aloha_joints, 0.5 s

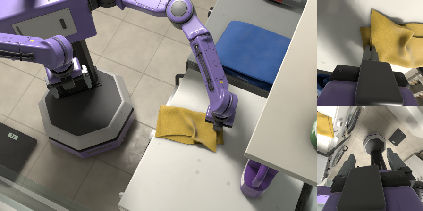R joints 143 7 67 83 110 106 -151, 422 33 296, 0 0 -100, 0 -100 0, 94. L joints 100 50 62 55 -46 -93 -6, 605 472 21, 0 1 -100, -58 -82 -1, 5. Torso joints 704. Camera 1083 123 1448, -40 11 -91, 33 94 -3
[1.747, 0.871, 1.086, 0.961, -0.801, -1.616, -0.100, 0.05, 2.502, 0.130, 1.161, 1.449, 1.926, 1.849, -2.634, 1.00, 0.704]

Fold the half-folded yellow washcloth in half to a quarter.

[1.779, 1.062, 1.174, 1.154, -0.862, -1.500, -0.124, 0.06, 2.502, 0.131, 1.161, 1.449, 1.926, 1.849, -2.635, 1.00, 0.704]
